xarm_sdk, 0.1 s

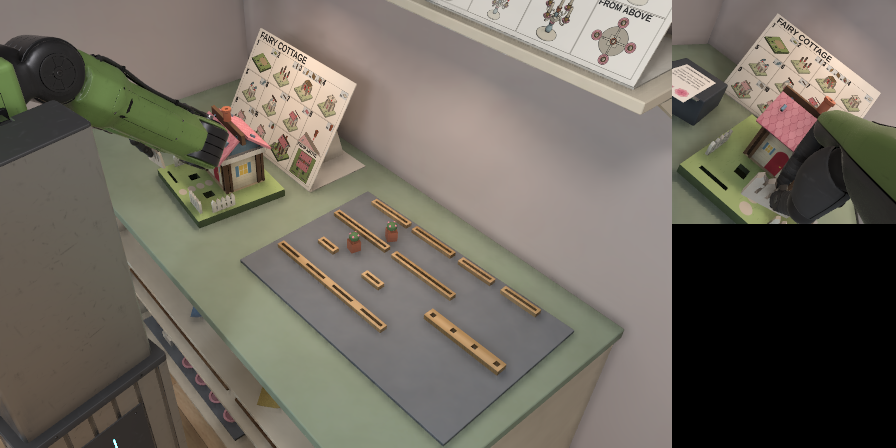R 321 -477 988, -1 -16 -99, -10 -98 16, 0, tips 15 38 124, 16 54 125, 7 45 62, -11 43 56. Base. Camera -859 227 1859, 50 -58 -64, -75 -66 1
arm.set_servo_cartesian([321.0, -477.2, 988.2, 170.8, -0.6, -5.7])
arm.set_gripper_position(0)
arm.move_thumb(15.0, 38.1, 123.7)
arm.move_index(16.4, 54.0, 124.9)
arm.move_middle(6.8, 45.3, 62.2)
arm.move_ring(-10.7, 43.1, 55.5)
base.move(0.0, 0.0, 0.0)

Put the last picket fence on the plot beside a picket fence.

arm.set_servo_cartesian([330.8, -490.1, 979.0, 171.2, -0.9, -7.7])
arm.set_gripper_position(2)
arm.move_thumb(16.1, 48.5, 120.3)
arm.move_index(18.2, 42.7, 120.4)
arm.move_middle(6.8, 45.3, 62.1)
arm.move_ring(-10.3, 42.7, 55.8)
